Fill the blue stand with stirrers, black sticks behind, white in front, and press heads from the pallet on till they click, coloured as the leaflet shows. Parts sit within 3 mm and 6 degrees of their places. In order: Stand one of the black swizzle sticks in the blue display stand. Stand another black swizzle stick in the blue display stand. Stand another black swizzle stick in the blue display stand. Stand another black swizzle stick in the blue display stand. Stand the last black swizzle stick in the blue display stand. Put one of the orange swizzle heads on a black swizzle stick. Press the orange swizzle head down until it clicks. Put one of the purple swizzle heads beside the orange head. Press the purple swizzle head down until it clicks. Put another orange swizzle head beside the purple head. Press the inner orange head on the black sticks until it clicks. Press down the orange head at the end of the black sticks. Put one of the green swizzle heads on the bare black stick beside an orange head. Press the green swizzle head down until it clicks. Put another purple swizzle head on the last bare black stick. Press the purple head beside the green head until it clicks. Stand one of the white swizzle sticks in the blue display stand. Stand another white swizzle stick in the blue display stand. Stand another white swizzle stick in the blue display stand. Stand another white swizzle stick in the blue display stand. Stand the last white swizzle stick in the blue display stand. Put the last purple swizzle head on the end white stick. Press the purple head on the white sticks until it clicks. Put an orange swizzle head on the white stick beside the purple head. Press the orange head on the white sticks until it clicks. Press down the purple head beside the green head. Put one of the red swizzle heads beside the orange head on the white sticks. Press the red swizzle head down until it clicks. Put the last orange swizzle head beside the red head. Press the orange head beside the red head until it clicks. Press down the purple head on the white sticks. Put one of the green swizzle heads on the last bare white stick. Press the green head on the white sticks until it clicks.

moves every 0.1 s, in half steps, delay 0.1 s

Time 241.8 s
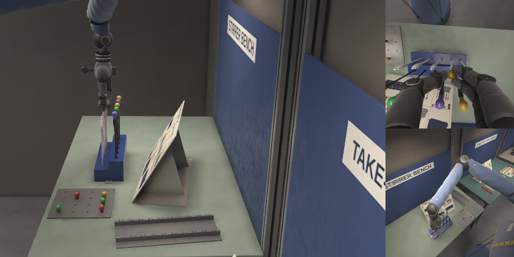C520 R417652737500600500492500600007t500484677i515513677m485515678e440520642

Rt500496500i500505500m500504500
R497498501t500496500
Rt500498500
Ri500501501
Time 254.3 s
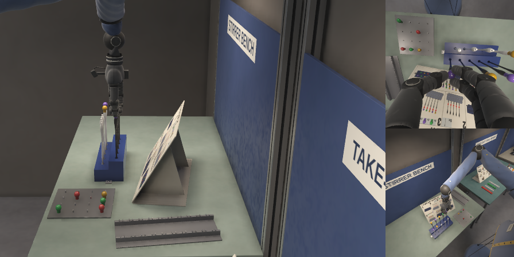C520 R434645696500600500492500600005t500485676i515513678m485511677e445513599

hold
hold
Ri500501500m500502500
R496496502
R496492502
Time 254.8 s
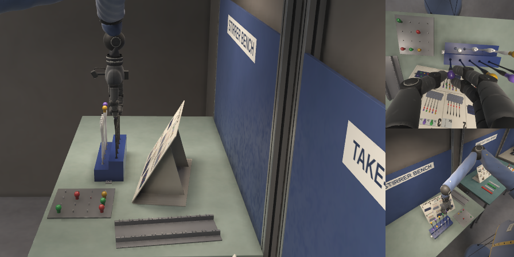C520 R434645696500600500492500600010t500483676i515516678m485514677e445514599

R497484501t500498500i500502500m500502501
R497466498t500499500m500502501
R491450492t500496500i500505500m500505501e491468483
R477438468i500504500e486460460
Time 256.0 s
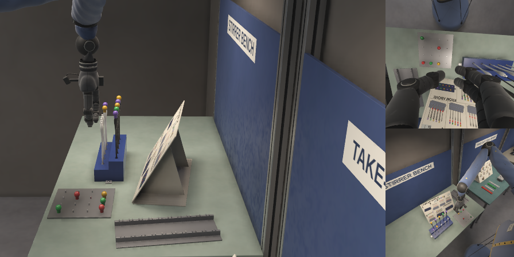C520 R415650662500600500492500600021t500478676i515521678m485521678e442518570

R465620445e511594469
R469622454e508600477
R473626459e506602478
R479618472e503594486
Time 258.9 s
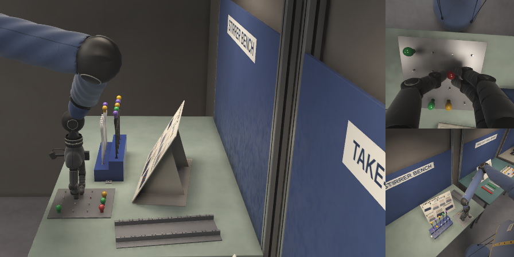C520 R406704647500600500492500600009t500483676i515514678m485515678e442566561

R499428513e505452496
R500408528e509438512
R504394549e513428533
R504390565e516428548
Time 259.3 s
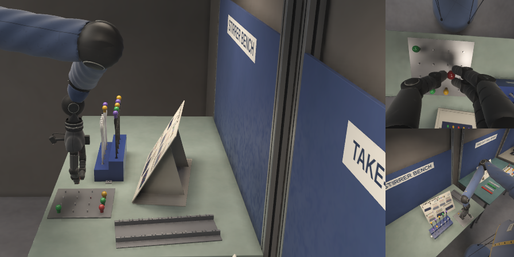C520 R406687652500600501492499600009t500483676i515514678m485515678e444554564

R505392579e514430564
R502396589e514428572
R502404593
R503406599
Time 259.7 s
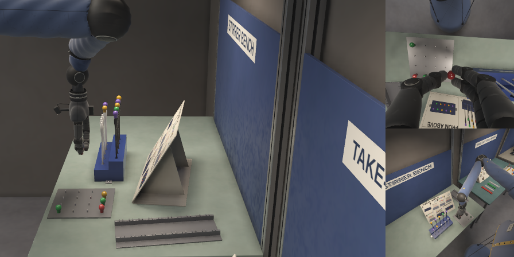C520 R408665670500600500492500600009t500483676i515514678m485515678e447539580

R505414604
R507422608e501450583
R512430613e497452586
R517440616e492450590
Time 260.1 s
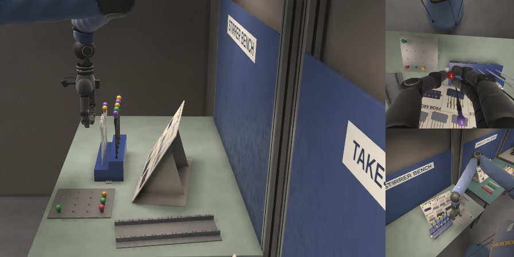C520 R410649692500600500492500600009t500483676i515514678m485515678e448528599

R523452621e485432599
R529470623e482448605
R531490615e487486592
R528512597e492518574
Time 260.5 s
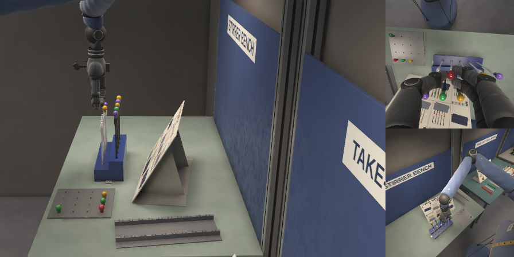C520 R417643717500600499492501600009t500483676i515514678m485515678e444518621

R521528567e496526551
R512530544
R504518521
hold
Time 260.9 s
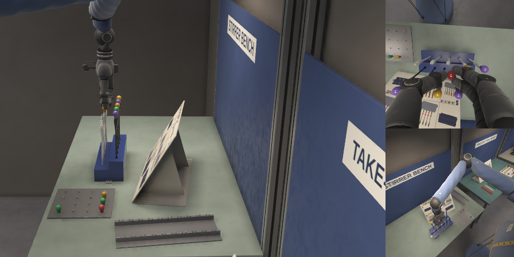C520 R420648727500600499492501600009t500483676i515514678m485515678e443522631

R495500501
hold
hold
hold
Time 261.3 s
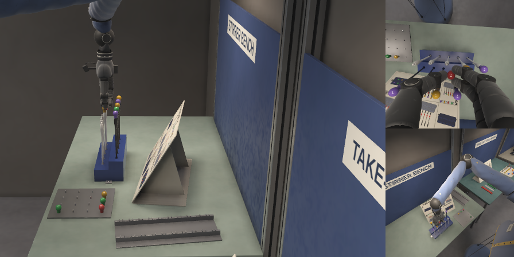C520 R420648727500600500492500600009t500483676i515514678m485515678e443522631

R484506488
R472512477
R475514479
R487510490
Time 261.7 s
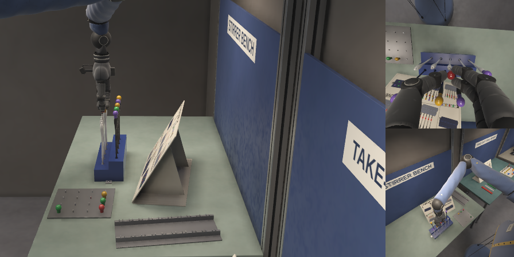C520 R417651724500600500492500600009t500483676i515514678m485515678e444524629

R496510500
R501508503
R501508503
R500506500
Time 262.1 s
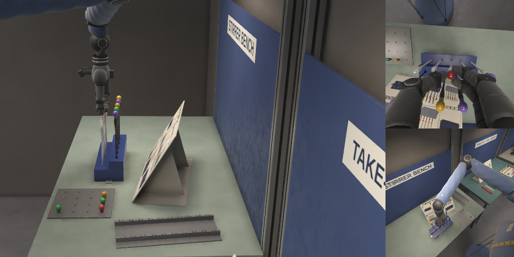C520 R417653724500600500492500600008t500483676i515514678m485515678e444525629

R497504501
R497502501
R497500501
R496496502
R495496509
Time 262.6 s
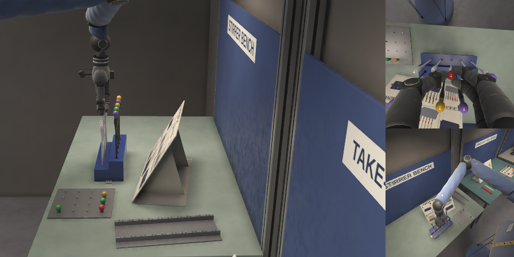C520 R417653724500600500492500600008t500483676i515513678m485514677e444526629

R495496513
hold
hold
R497498501
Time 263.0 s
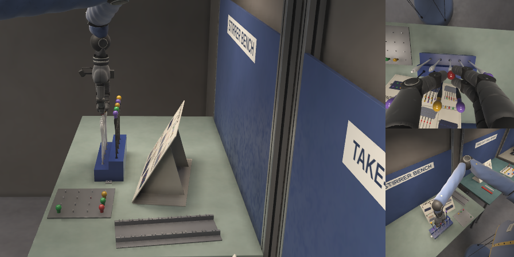C520 R417653726500600500492500600008t500483676i515514678m485515678e444526630

hold
Rt500504498i500498499m500499500
R496500502t500507497i500495498m500496499
R497504501t500509496i500493497m500494498
R503504499
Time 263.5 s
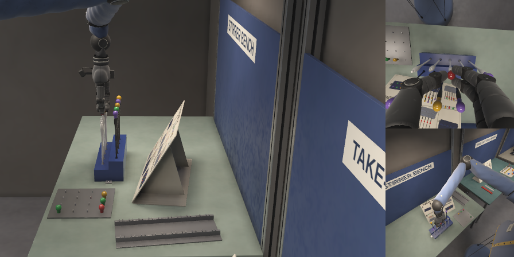C520 R417653726500600500492500600007t500485676i515513678m485515678e444526631

R508502498t500506498i500495498m500495499
Rt500502500i500499500m500499500
Rt500499500i500501500m500501500
Rt500497500i500503500m500502500
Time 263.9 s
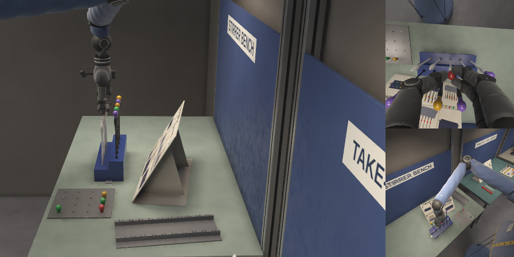C520 R418653725500600500492500600007t500484676i515513678m485515678e444526630

Ri500503500m500503500
Rm500502500
R499498502
R497490501
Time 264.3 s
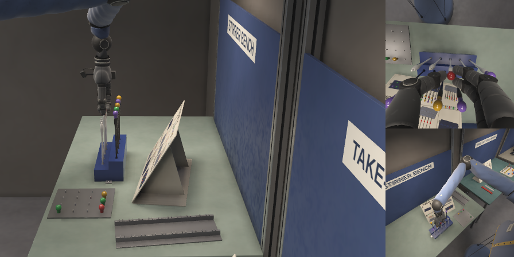C520 R418654725500600500492500600013t500482676i515516678m485518678e444526630

R497484501t500502501i500497500m500496500e499488497
Rt500503501i500496500
Rt500503501m500495500
Rt500504500i500496500m500495500
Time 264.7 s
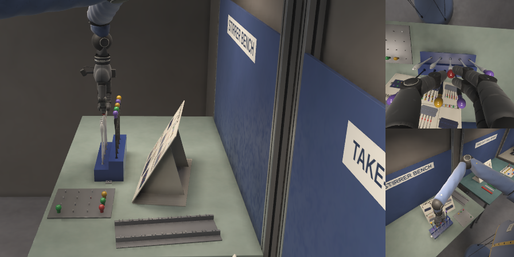C520 R418652725500600500492500600008t500484677i515513678m485515678e444524630

Rt500499500i500496500m500499500
Rt500502499i500499500m500499499
Rt500506498i500498499m500497499
Rt500510496i500496498m500494498
Rt500507497i500497498m500495498
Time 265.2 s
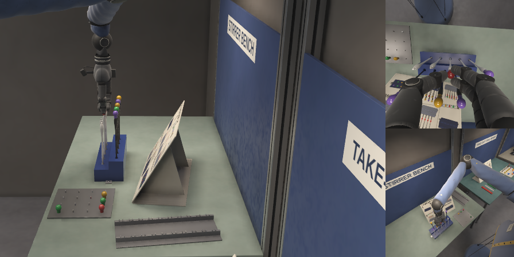C520 R418652725500600500492500600004t500486676i515511678m485513678e444524630

R497500501t500506498i500496499m500494498
R497504501i500497499m500493498
R497510501
R497514501t500507497i500496498m500493497
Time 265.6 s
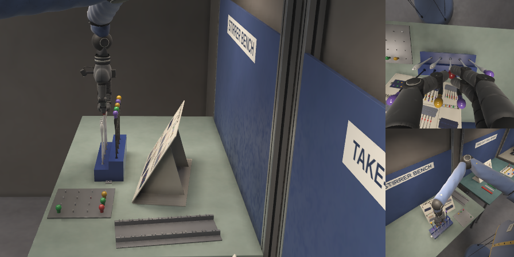C520 R418652725500600500492500600002t500487676i515510677m485513678e444525630

R497516501t500508497m500492497
R497518501i500496499
hold
R496510500
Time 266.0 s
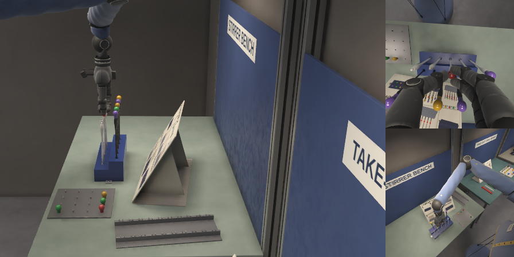C520 R419654725500600500492500600001t500487676i515510677m485512678e444526630

hold
hold
R495508501
R493506500t500506498i500497499m500494498
Rt500502499i500499499m500498499
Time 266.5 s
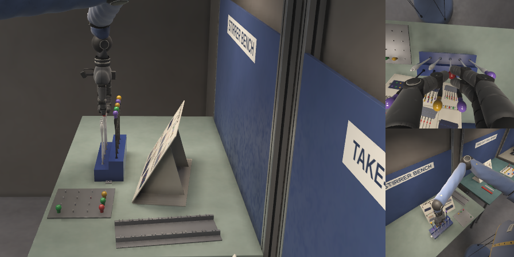C520 R418654725500600500492500600001t500487676i515510677m485512678e444526630

Rt500499500i500501500m500501500
Rt500498500i500502500m500502500
Rt500497500i500503500m500503500
hold
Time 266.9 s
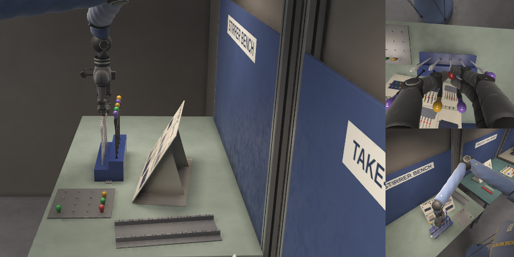C520 R418654725500600500492500600006t500484676i515511676m485514678e444526630

R496500502i500503501
R496494502
R497486501t500499500i500504501m500502501
R497468498
